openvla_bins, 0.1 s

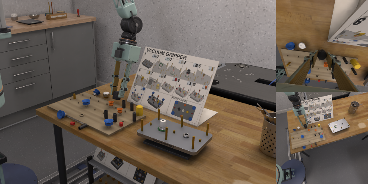R -102 -2 1576, -20 97 13, 75 24 -61, 40. Base. Camera 650, 0 -93 -37

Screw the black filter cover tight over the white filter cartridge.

129 119 122 130 124 127 40 128 128 128
